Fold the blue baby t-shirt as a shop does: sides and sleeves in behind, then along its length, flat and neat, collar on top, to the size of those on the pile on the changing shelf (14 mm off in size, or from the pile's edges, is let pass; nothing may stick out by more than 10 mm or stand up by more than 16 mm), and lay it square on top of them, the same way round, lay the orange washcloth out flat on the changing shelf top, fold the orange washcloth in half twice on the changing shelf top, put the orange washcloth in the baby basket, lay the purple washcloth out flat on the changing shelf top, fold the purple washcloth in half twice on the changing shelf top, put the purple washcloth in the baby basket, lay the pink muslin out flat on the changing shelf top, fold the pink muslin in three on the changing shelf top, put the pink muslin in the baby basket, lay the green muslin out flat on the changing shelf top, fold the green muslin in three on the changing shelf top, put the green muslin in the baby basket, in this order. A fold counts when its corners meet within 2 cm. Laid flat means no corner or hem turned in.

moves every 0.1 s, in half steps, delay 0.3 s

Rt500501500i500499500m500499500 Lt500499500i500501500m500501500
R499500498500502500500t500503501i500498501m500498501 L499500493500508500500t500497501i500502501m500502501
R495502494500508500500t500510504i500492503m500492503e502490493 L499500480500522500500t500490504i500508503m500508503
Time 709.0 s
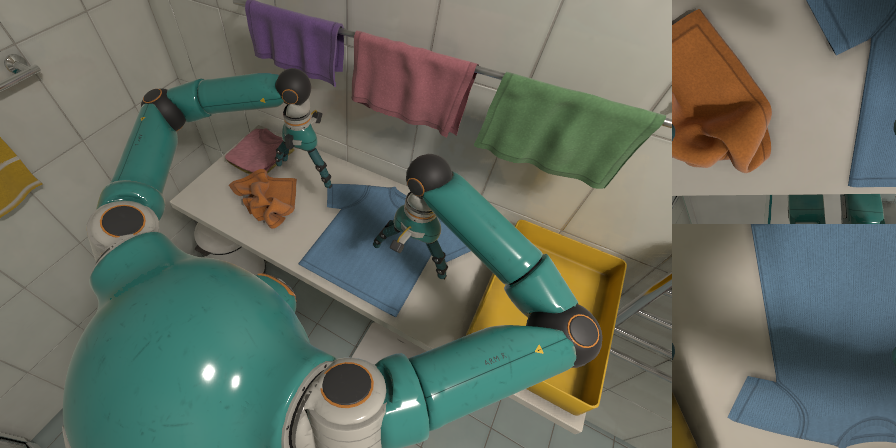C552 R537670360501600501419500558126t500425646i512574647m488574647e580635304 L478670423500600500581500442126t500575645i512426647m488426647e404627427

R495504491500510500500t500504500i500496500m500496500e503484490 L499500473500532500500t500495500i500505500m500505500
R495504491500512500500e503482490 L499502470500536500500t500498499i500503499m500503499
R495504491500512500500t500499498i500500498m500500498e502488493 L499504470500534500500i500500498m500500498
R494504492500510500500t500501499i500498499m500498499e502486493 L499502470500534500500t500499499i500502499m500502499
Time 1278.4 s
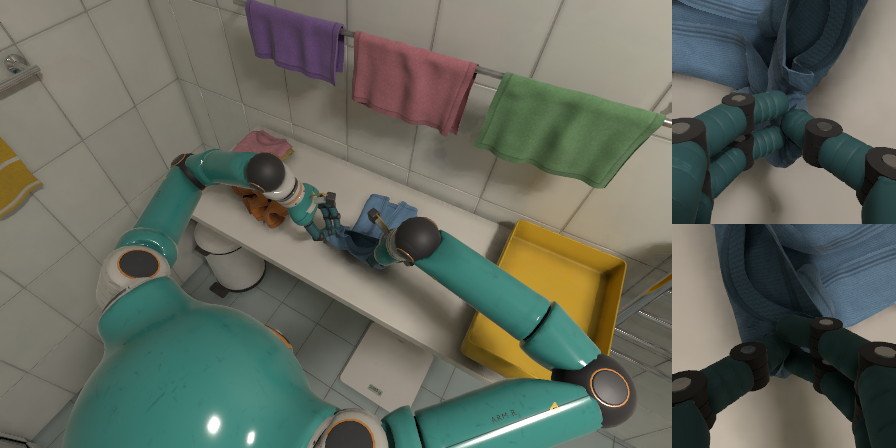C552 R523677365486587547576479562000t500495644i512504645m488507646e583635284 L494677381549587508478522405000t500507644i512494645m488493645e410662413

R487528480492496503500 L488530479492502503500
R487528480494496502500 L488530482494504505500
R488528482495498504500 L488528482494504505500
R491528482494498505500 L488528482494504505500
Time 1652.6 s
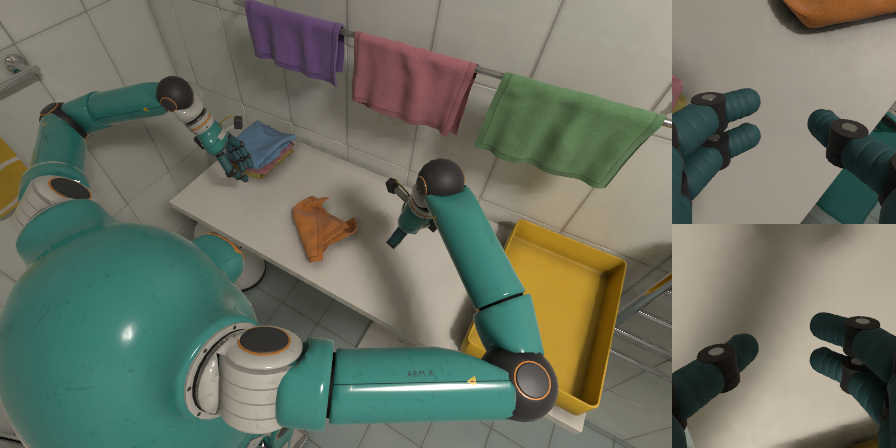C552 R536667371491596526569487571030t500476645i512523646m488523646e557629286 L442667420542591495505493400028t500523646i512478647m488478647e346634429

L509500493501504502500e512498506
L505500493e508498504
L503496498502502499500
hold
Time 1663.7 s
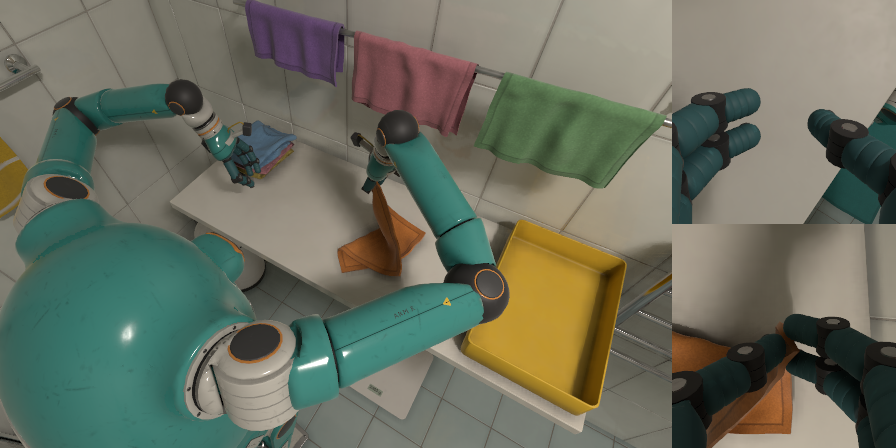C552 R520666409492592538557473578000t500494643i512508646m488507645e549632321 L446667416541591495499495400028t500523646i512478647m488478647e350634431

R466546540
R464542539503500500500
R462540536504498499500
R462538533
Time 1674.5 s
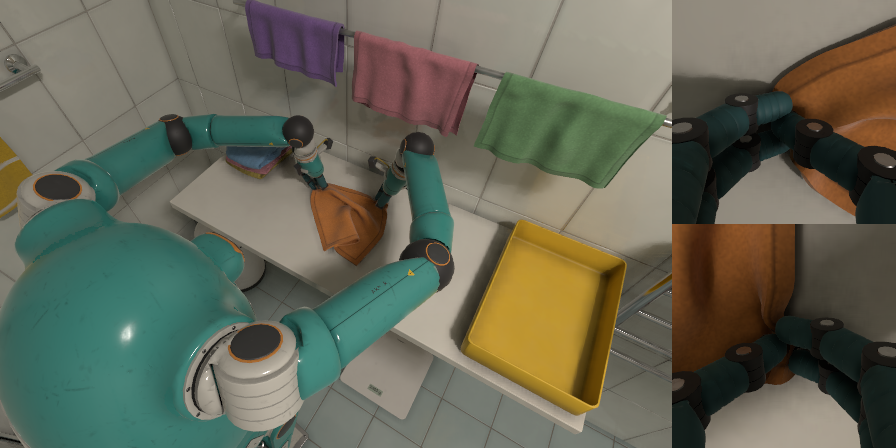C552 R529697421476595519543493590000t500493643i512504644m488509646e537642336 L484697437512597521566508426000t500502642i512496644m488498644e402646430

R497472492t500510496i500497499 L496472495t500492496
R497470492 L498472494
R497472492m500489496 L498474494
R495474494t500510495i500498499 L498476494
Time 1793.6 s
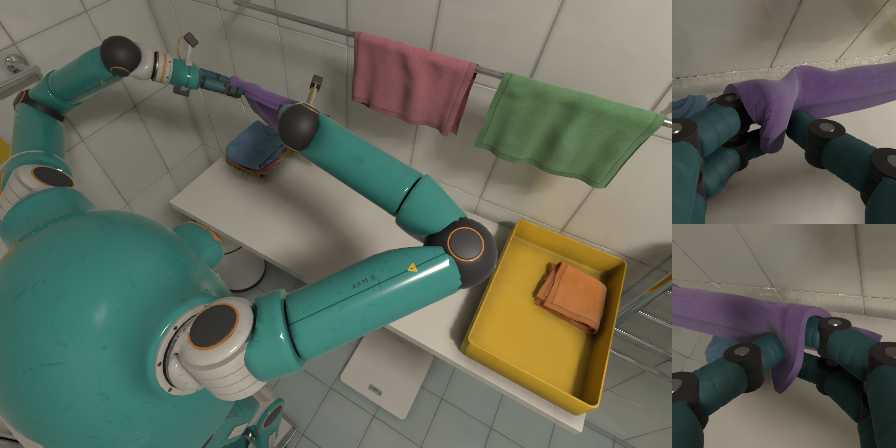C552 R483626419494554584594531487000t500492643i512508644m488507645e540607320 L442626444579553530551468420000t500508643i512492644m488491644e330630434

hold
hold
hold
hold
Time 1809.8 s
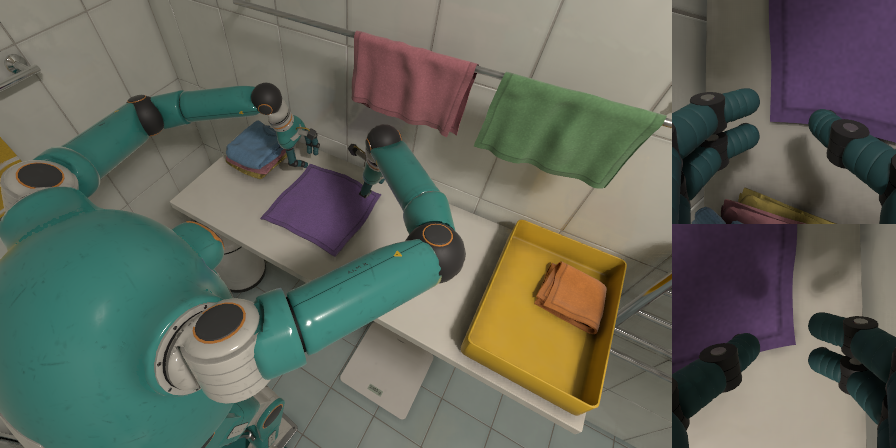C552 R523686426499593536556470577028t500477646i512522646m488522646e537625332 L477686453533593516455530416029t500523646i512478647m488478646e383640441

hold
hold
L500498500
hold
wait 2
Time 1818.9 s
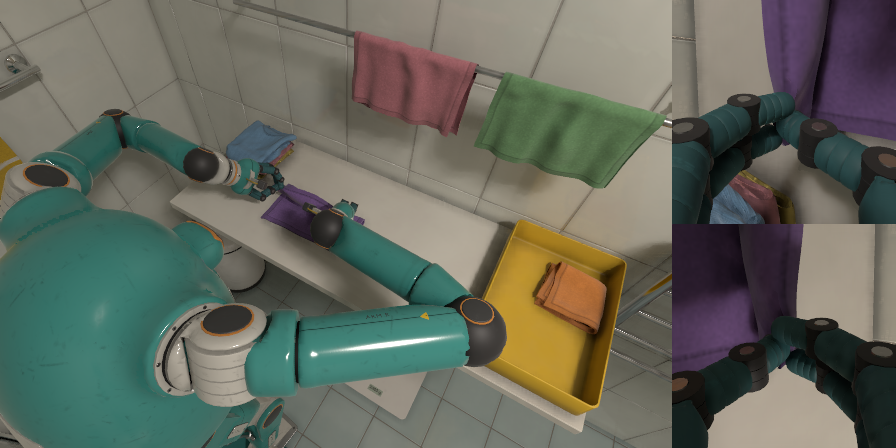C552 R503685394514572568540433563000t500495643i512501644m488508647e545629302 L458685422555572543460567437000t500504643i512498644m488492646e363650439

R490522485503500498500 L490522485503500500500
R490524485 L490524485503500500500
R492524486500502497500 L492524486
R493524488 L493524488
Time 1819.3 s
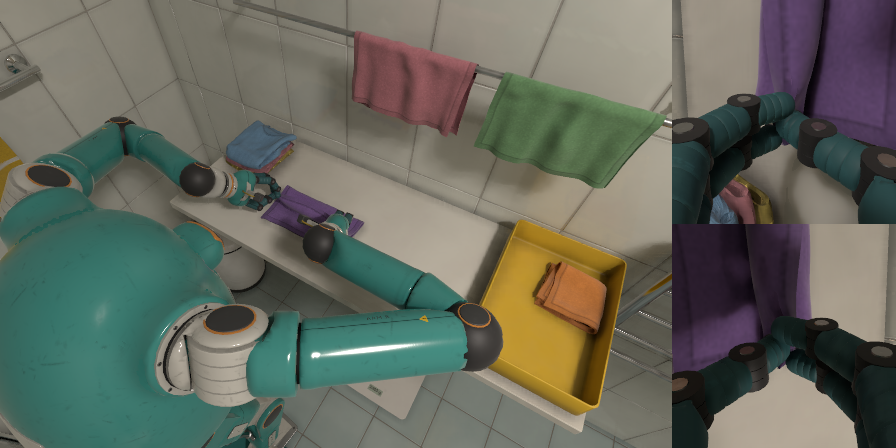C552 R501689391516571569539431562000t500495643i512501644m488508647e545632302 L456689419555571545461569438000t500504643i512498644m488492646e364653438

R495514494500500500500 L495516494
hold
L500500500
hold
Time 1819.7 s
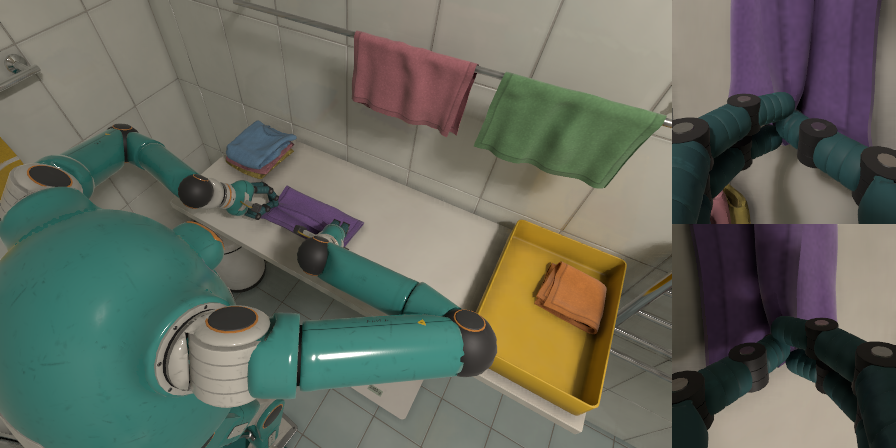C552 R499694389517570569538431561000t500495643i512501644m488508647e545637301 L454694416555570545461569439000t500504643i512498644m488492646e363657437

hold
R498500497497500502500 L496500498498500501500
R495502497494500505500 L495500497494500502500
R492500496494500505500 L492500496491500505500
R492502496491500505500 L492502496491500505500
R492502496491500505500 L495502497492500506500
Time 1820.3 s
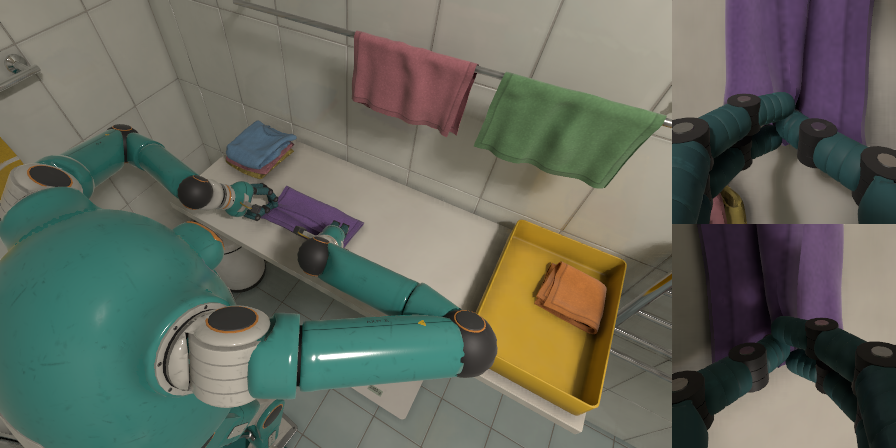C552 R499694388516572568539433563000t500495643i512501644m488508647e545637301 L453694416554572544461568438000t500504643i512498644m488492646e363657437

R493500498492500503500 L495500497494500505500
R496500498495500504500 L496500498
L497500500498500501500
hold
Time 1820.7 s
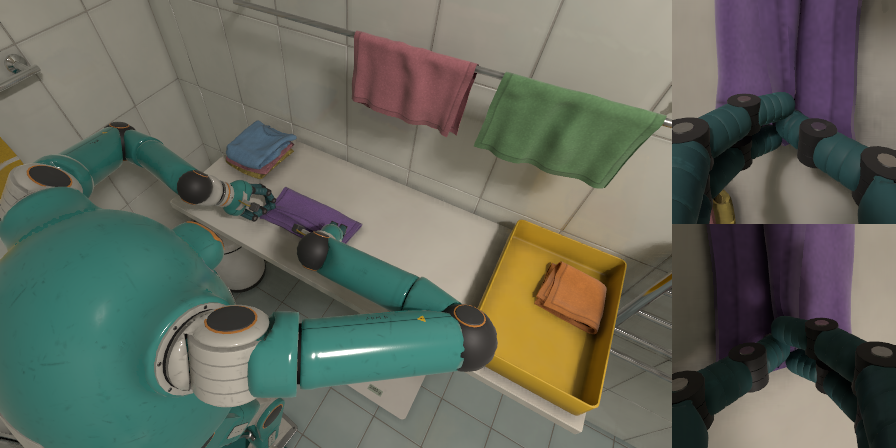C552 R497695387513576563542438566000t500495643i512501644m488508647e545636303 L452694415551576540458562434000t500504643i512498644m488492646e362656437

hold
R500498500496500501500 L500498500494500502500
R500494500491500505500t500504498i500501500m500493497 L500496500491500505500t500497498i500501500m500506497
R500492500489500506500t500495501i500509502m500501499 L500494500489500506500t500506501i500492502m500498500
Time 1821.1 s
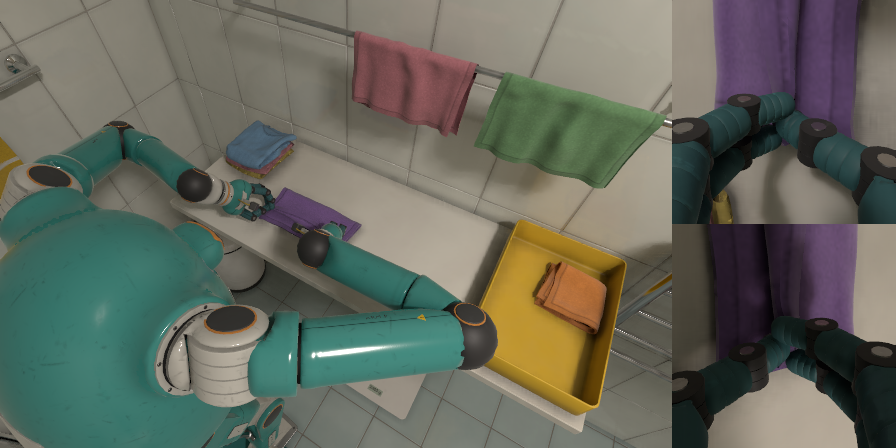C552 R497695387513577563542439567000t500495643i512501644m488508647e545635303 L451694415551577539458562434000t500504643i512498644m488492646e362655437

R502494499489500506500t500492502i500511502m500504500 L500494500489500506500t500509502i500490502m500496500
R499496498489500506500t500485502i500516502m500511500 L499496498489500506500t500516502i500484502m500488500
R498498497489500509500t500493502i500507502m500506501 L499498498491500507500t500507502i500493502m500494501
R496500495489500509500t500492501i500508501m500508500 L496500495489500509500t500508501i500492501m500492501
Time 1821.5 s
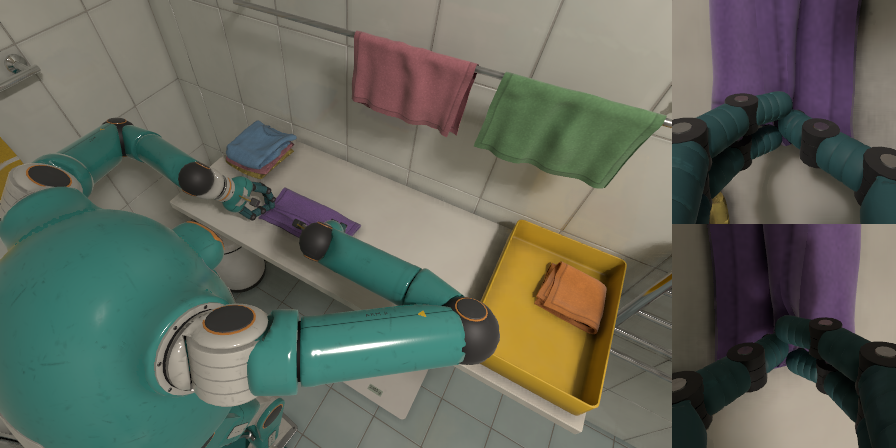C552 R497694387510581558544444570000t500492643i512505645m488509646e545633304 L451693415548581534456556430000t500507644i512494645m488491646e362654438

R497500492488500507500t500496500 L495500491486500508500i500495500
R492500486486500508500t500496500i500505500 L492500486486498508500t500504500m500496500
R489500483486498508500t500497500i500504500m500503500 L490500485486500508500t500503500i500497500m500497500
R490500485486500508500 L490500485486500508500i500498500
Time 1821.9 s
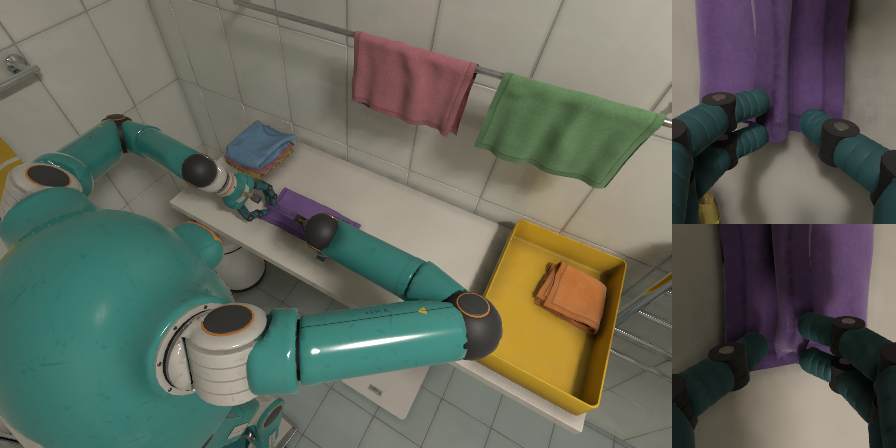C552 R496694386505586550547454575021t500480646i512518647m488519646e545630305 L451693413543587526452546425022t500520646i512482647m488481647e363651439

R493500488486500508500e499484506 L493500488488500507500i500498500
R494496492489500506500m500501500 L495496491489500506500
R496488495491500505500 L498490494489500506500
R496480495491500505500 L498480497491500505500
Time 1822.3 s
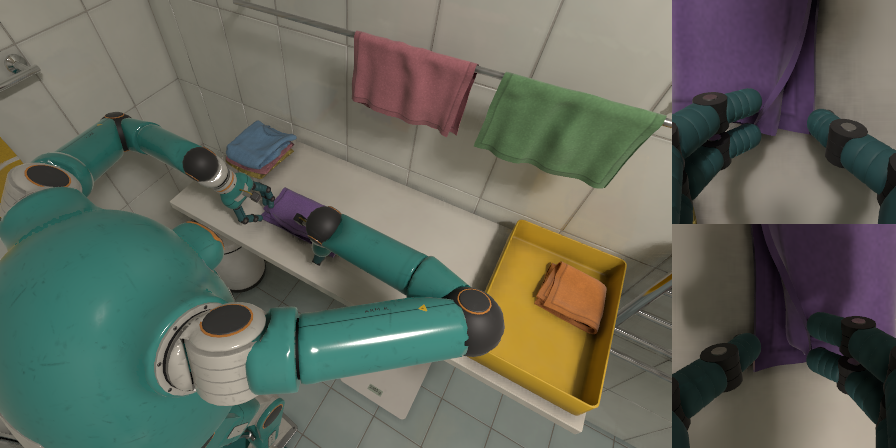C552 R494694382499591541550465579027t500477646i512522647m488521646e545627306 L448693410537591518450536421027t500523646i512479647m488479647e363650439

R499472496491500505500 L498472497492500506500
R500464497492500506500 L498466497492500506500
R500464500494500505500 L500462497492500503500
R500476500 L500476500
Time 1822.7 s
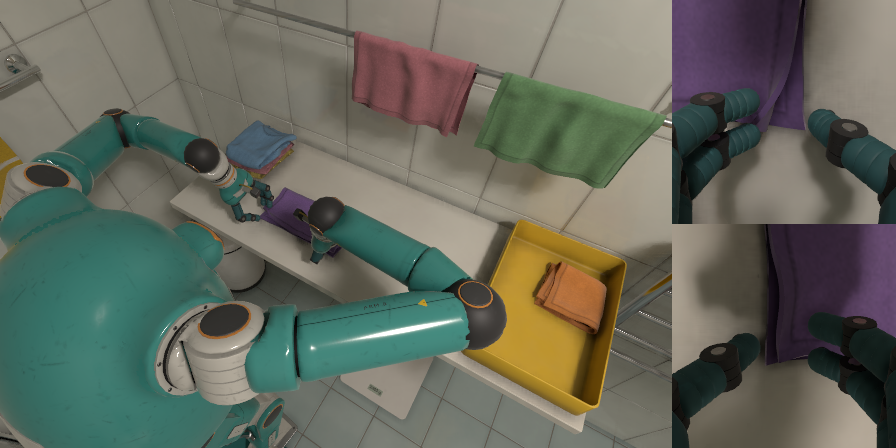C552 R493691381496593536551471581028t500477646i512522647m488522647e545624306 L448690409534593512449529419028t500523646i512478647m488478647e364648440

R499492498498498501500 L500492500498500501500
hold
R500500500
R507498499 L504498499498494501500m500499500
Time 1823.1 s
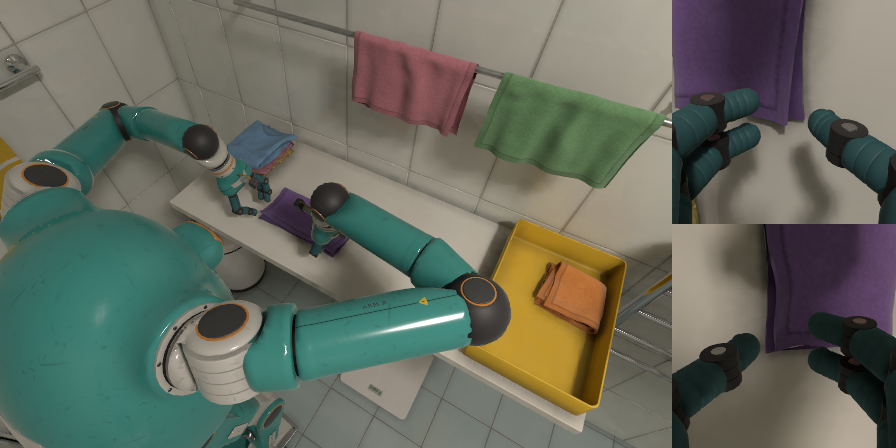C552 R493685381493594532551476582028t500477646i512522647m488522647e545620306 L447684409532595508448524418028t500523646i512478647m488478647e365644441

R537488489498502501500 L531490493494470505500
R570478475495504504500 L560482485488444507500t500501500
R586474467495504504500 L577482477485432510500e620490486
R585474465497504505500 L578486476486428511500i500499500e616466485
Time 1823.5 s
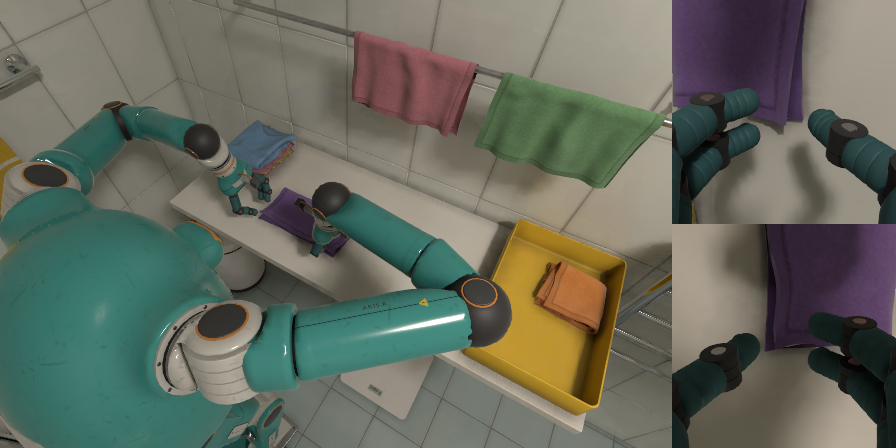C552 R494684380493595532551476582028t500477646i512522647m488522647e545620306 L448684408530595509452523415028t500523646i512478647m488478647e366644441

R581476464497504505500 L578490479486428511500e607450481
R580478459494502505500 L579496478486428511500m500499500e603458472
R578480456 L585502475490428510500e604458461
R575482453497500500500 L588510473499426511500e607462448
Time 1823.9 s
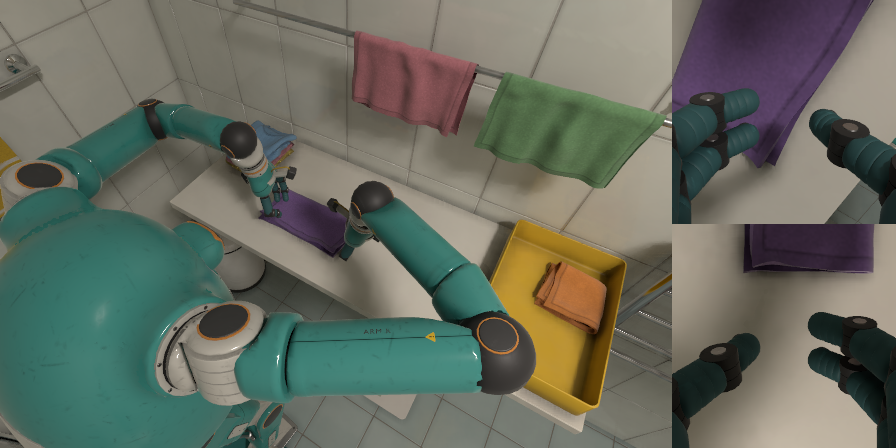C552 R512679373490595529555481581028t500477646i512522647m488522647e545614290 L464681404517598511498511401029t500524646i512477647m488478647e389641439

R574484451496500498500 L591518473502426512500
R574484451494500499500 L592526470500428513500t500501500i500499500m500499500
R568486456496500498500 L586530473500434513500e591488415
R557490462496500498500 L578530479500442510500e579484414
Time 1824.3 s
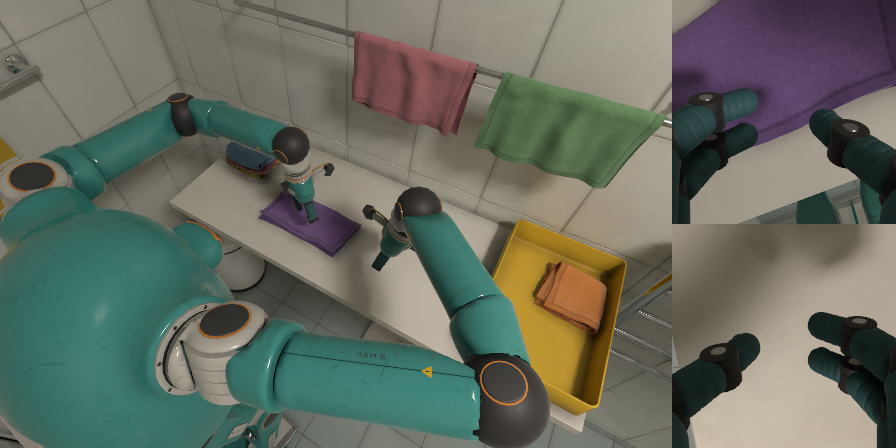C552 R530674361489596526555484582028t500477646i512522647m488522647e542608273 L484682397500599511555509417030t500524646i512477647m488477647e418632426

R546492468 L564526484502454506500
R525496483 L535516490500474503500
R508500497499500498500 L510506497500492500500
hold
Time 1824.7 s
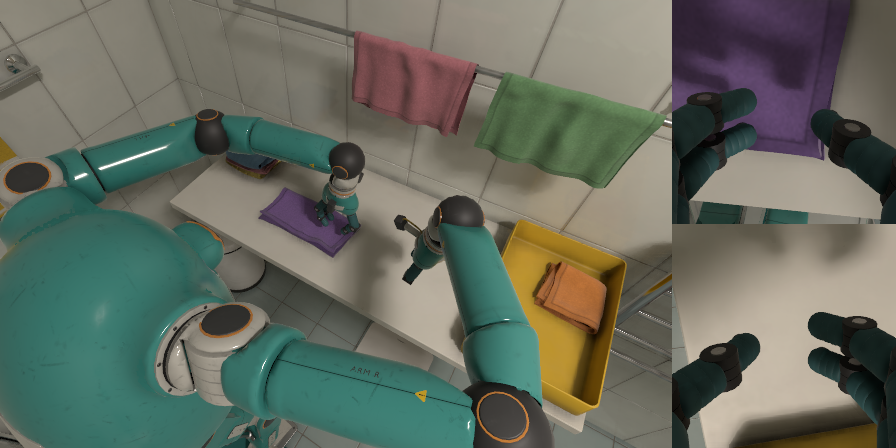C552 R541672353489597523555486582028t500477646i512522647m488522647e539605267 L499688392488599509582515444032t500525646i512476647m488476647e433630412

hold
L496510495
L493520491
L491526492
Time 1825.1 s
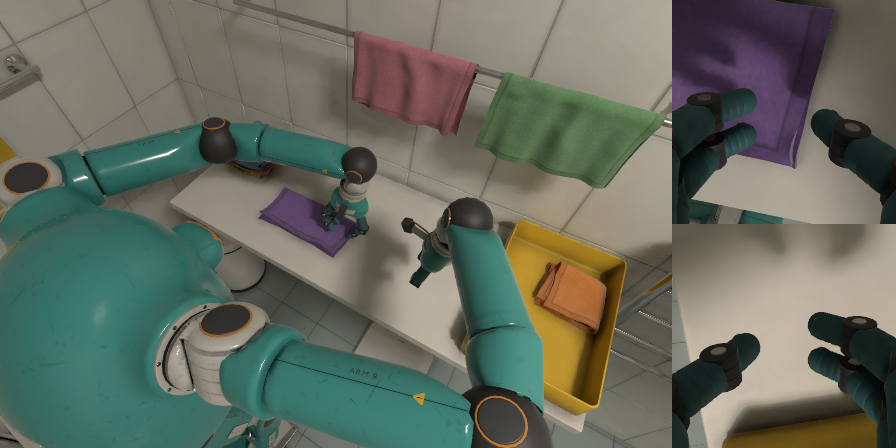C552 R543672352490597523555487582028t500477646i512522647m488522647e539605266 L502689392486599508585516450032t500525646i512476647m488476647e437630405

L493522495
L498518497
L499516498
L500516500
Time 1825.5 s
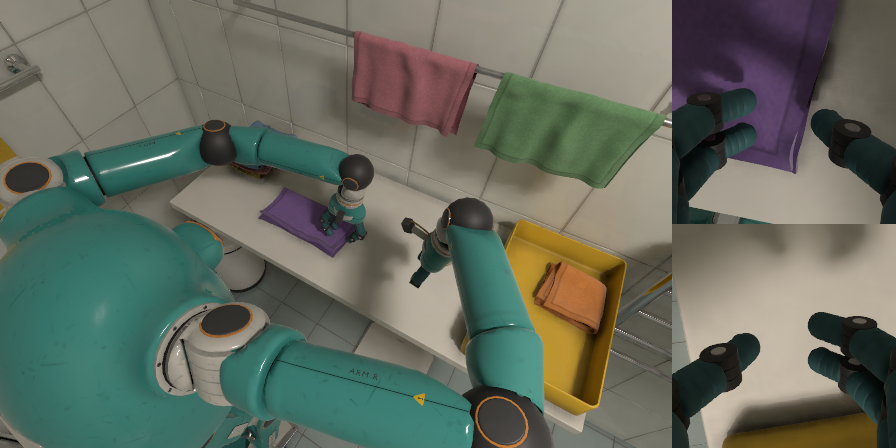C552 R543672352490597522555487582028t500477646i512522647m488522647e539605266 L500694390486599508585516450032t500525646i512476647m488476647e436633406

L500512500
L500506500
L500504500
Lt500501500
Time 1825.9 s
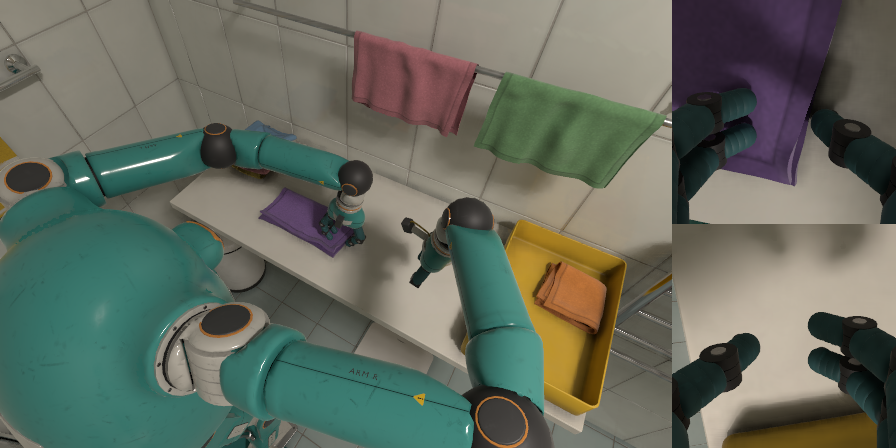C552 R543672352490597523555487582028t500477646i512522647m488522647e539605266 L500697390486599508585516450032t500525646i512476647m488476647e436634406

Lm500501499
Lt500500499
L498504501t500496499i500503499m500504499
L497504502t500491497i500507498m500507498
Lt500486496i500511497m500511497
L497502502t500488496i500510497m500510497
L497500502t500491497i500509498m500509498
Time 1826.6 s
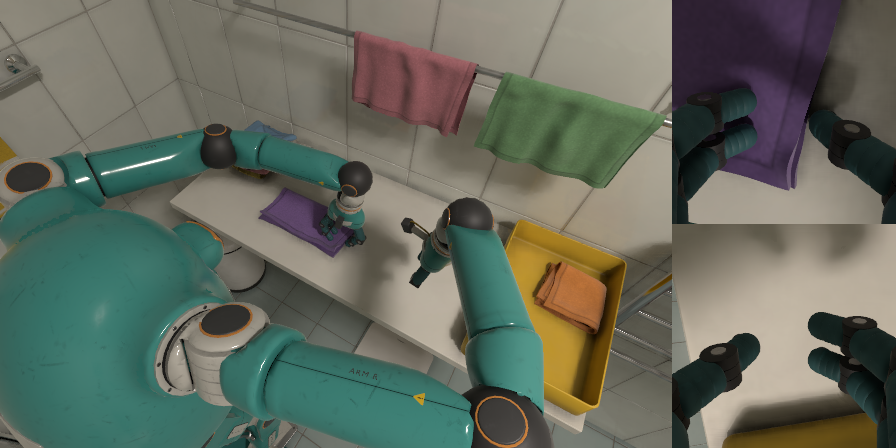C552 R543672352490597522555487582028t500477646i512522647m488522647e539605266 L500697390486599508585516450025t500520644i512478646m488478646e436635406

L497502502t500494499i500507499m500507499
L498502501t500495499i500506499
L498502501t500495499i500506499m500505499
L497502502t500494498i500507498m500506499
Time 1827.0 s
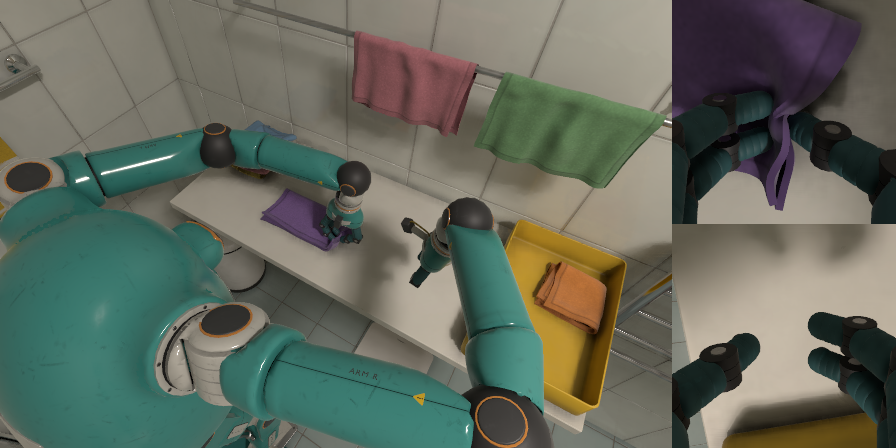C552 R543672352490597523555487582028t500477646i512522647m488522647e539605266 L499697390486599508585516450005t500509641i512487644m488488643e435635407

hold
R500500500 L497502502t500493498m500506499
L497504502i500507498
L497504502
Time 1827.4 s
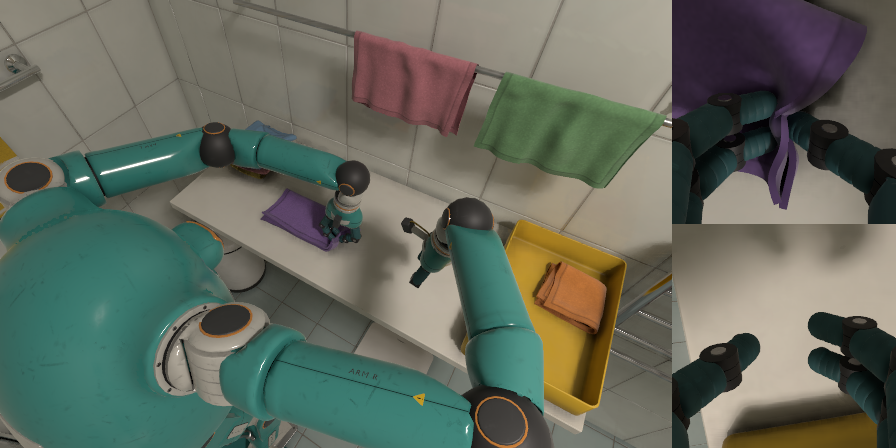C552 R543672352490597523555487582028t500477646i512522647m488522647e539605266 L499697391486599508585516450003t500509642i512488644m488490644e435635408

Lt500492497i500507498m500506498
L497504502i500507498
Lm500507498
L497504502t500491497i500508498
hold
L498504504
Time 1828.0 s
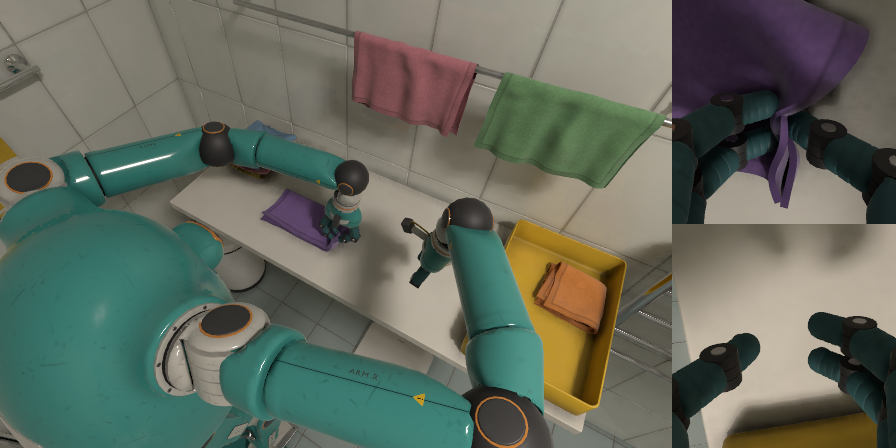C552 R543672352490597523555487582028t500477646i512522647m488522647e539605266 L498697391487599508585516450002t500509643i512489645m488490644e434635408

Lt500490496i500508497m500508497
Li500509497
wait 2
L495496504496500495500
L494488505494500489500
L492482506493500488500m500509497
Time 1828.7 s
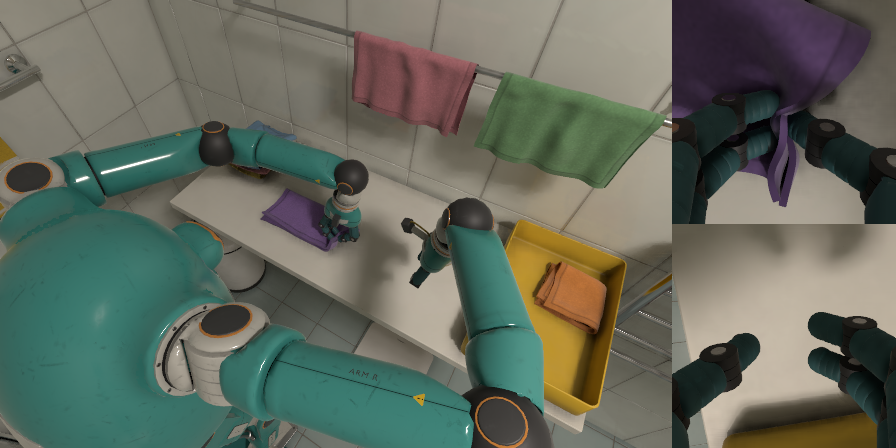C552 R543672352490597523555487582028t500477646i512522647m488522647e539605266 L498697391486599508585516450002t500509643i512490645m488490645e434635409

L492478503493500488500t500489495
L494478502493500488500
L494480502493500491500
L497488502495500494500i500509496
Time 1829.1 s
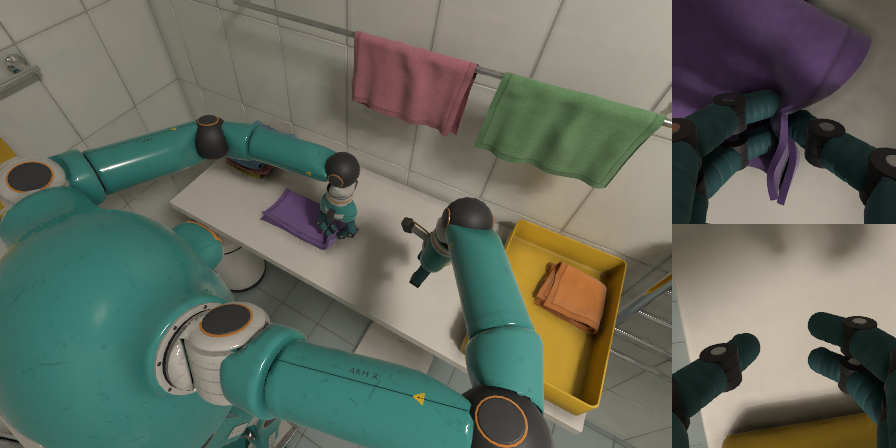C552 R543671352490597523555487582028t500477646i512522647m488522647e539605266 L497694392495600503586506449002t500509644i512490646m488491645e429634415

hold
hold
hold
R505500493 L488486507493500491500
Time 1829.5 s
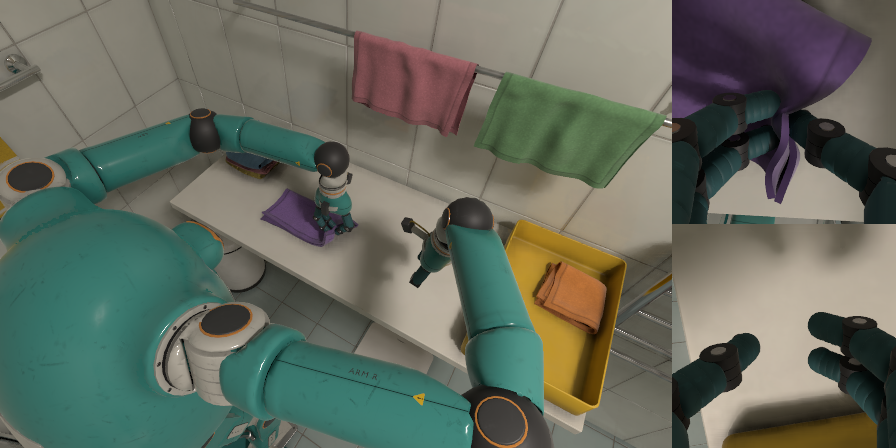C552 R543671352490597523555487582028t500477646i512522647m488522647e539605266 L496691392500600500586500449002t500509644i512490645m488491645e426634419

R510498487 L475472517487500480500
R512496486 L469466522486498476500
R511498488 L468470518487500477500
R513498487502500499500 L469476519488500482500
R512498486500500497500 L469480519488500484500i500509497
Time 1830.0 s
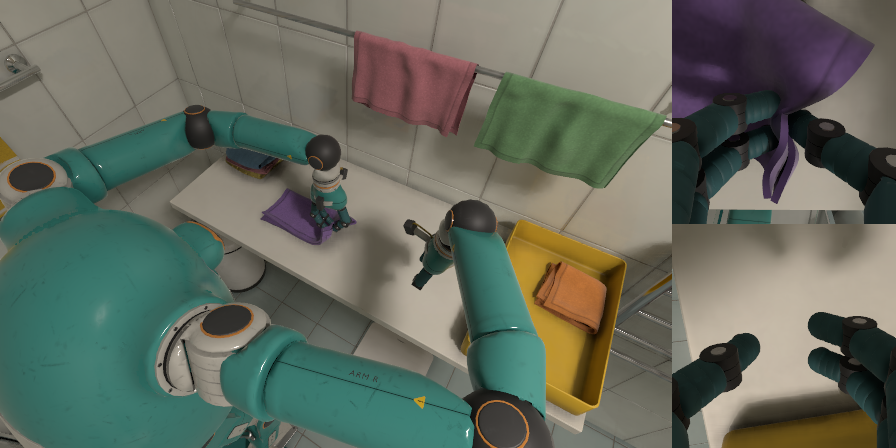C552 R544671351490597523555487582028t500477646i512522647m488522647e538604265 L494688394507600495586491450002t500509644i512490645m488491645e420635424

R508496488501500494500 L469482519489500486500
R508498491 L469484519492500486500
R507498492502502496500 L469488519492500486500
R505498493 L468492521492500486500
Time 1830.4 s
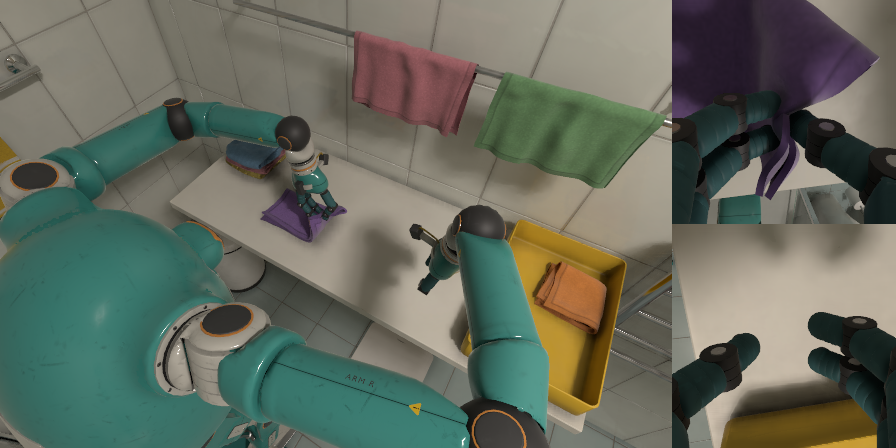C552 R547671347491597523555486582028t500477646i512522647m488522647e536603262 L487681398523596485583473452001t500509644i512491645m488491645e403637435

R502500496500500497500 L468496521492500486500
L466500522492502486500
L466502522490502487500m500508497
L466500522490500487500
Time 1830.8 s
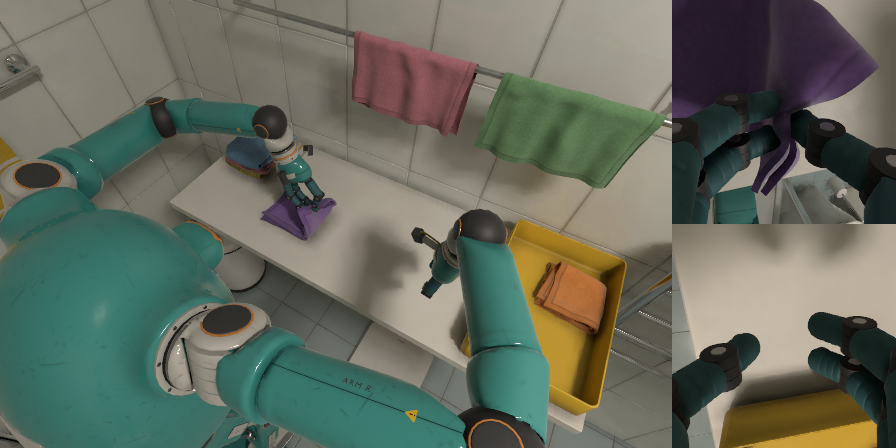C552 R548670346494597524555483582028t500477646i512522647m488522647e536602260 L482679402532593480580463454001t500509644i512491645m488492645e393640438

L466502522492500486500
L468502521493500488500m500508497
L469504519494500489500
L472508517494500492500t500487494
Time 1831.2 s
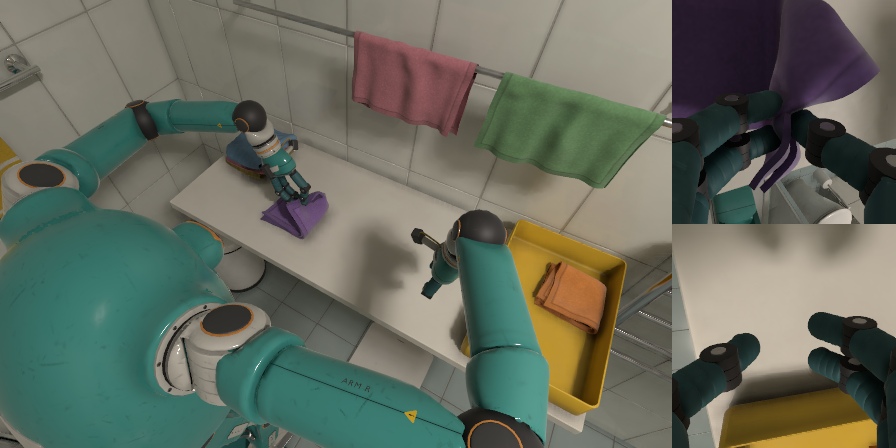C552 R548670346495597524555483582028t500477646i512522647m488522647e535602260 L475679407541588474576452456001t500510644i512491645m488492645e379643440

L474514516494500492500
L475520517495500491500
L477522516495500491500
L479524512495500494500
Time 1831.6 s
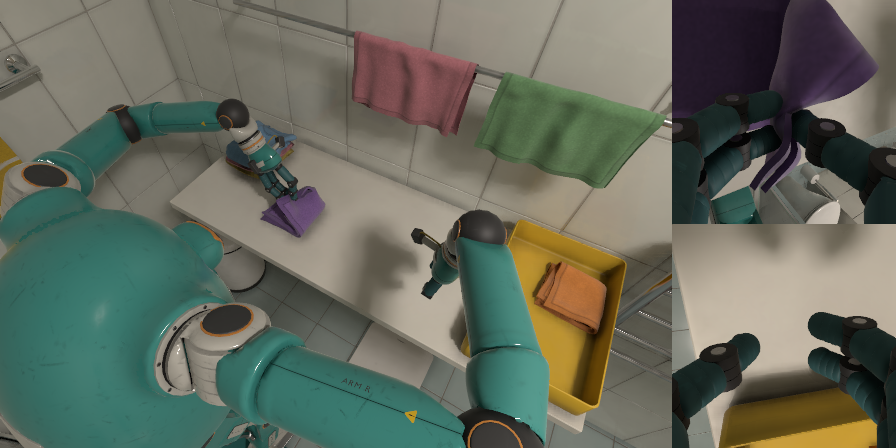C552 R548670346495597524555483582028t500477646i512522647m488522647e535602260 L468680411548582470572443459001t500510644i512491645m488492645e367646441

L480524511495500494500m500508497
L483524511497500492500
L485526510497500492500i500509497
L488526507496500495500
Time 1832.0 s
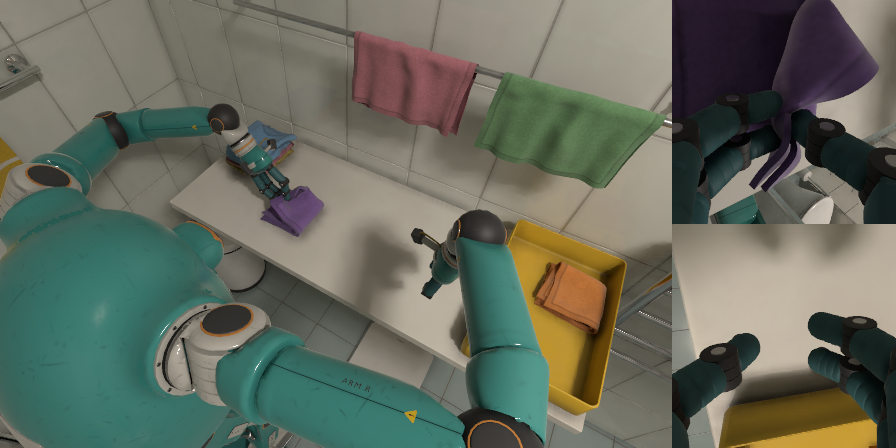C552 R548670346495597524555483582028t500477646i512522647m488522647e535602260 L463685414553578466568437462001t500510645i512491645m488492645e357651438

L494516505
L497506502
hold
hold
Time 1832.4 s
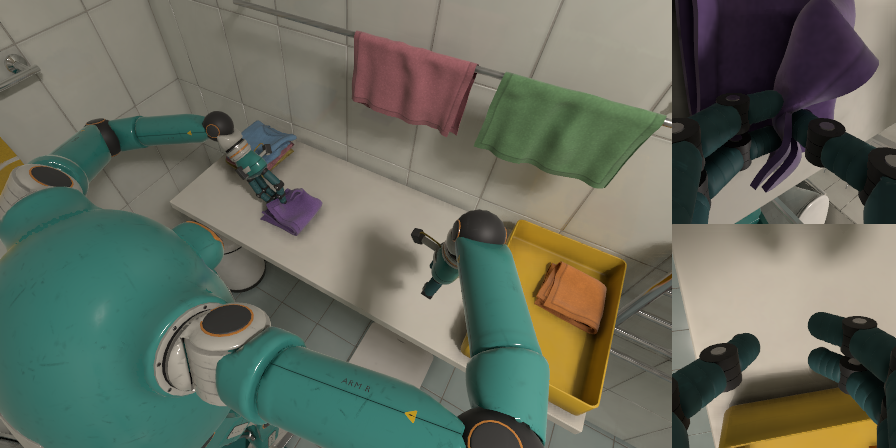C552 R548670346495597524555483582028t500477646i512522647m488522647e535602260 L460689416556575465565434463001t500510645i512492645m488492645e352653437

L511486494
L520472487
L523468484
R500500500 L522474485
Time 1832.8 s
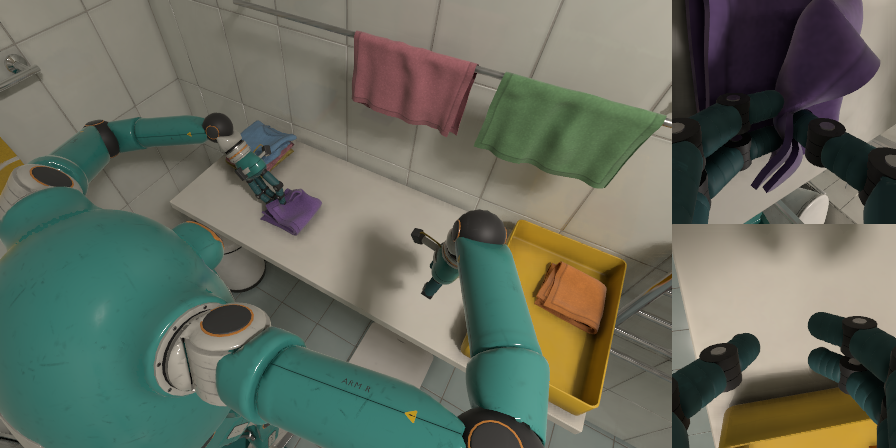C552 R548670346495597524555483582028t500477646i512522647m488522647e535602260 L460689416556575464565433464001t500510645i512492646m488492645e353653437

L524474486
L526476484
L524480486
L525482483
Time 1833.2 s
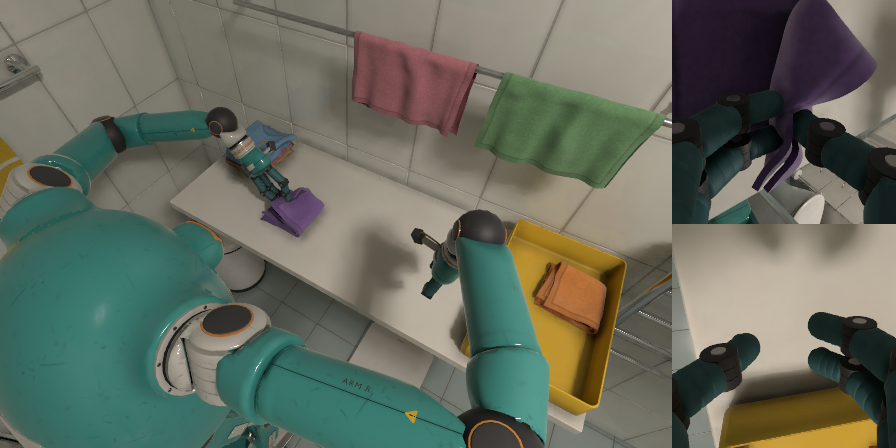C552 R548670346495597524555483582028t500477646i512522647m488522647e535602260 L466683412556575464565433463001t500510645i512492646m488492645e358652438

L526486484
L526490484
L528496483
L529498482
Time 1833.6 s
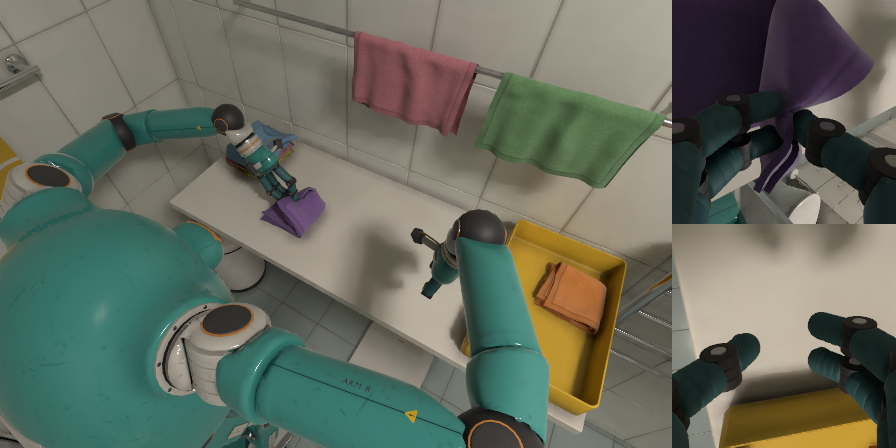C552 R548670346495597524555483582028t500477646i512522647m488522647e535602260 L471679409556575464565434463001t500510645i512492646m488492645e365651439

L532500479
L531500481499500498500
L526498484
L515500490
